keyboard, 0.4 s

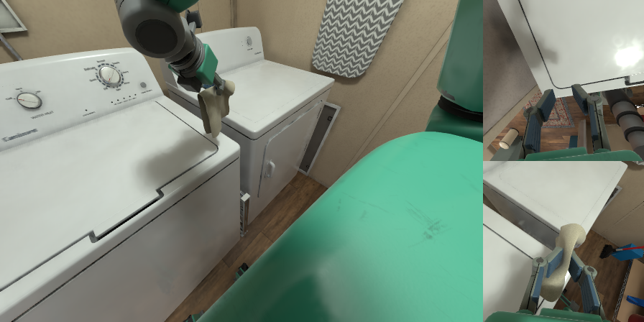R -65 180 420, 24 72 65, 94 0 -35, 4. L -454 213 71, -17 98 -13, 75 21 63, 29. Base. Head -40 47. Camera 1296, 0 73 68, 100 0 0

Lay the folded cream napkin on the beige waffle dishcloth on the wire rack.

R> x4 B -21 -10 -12.2
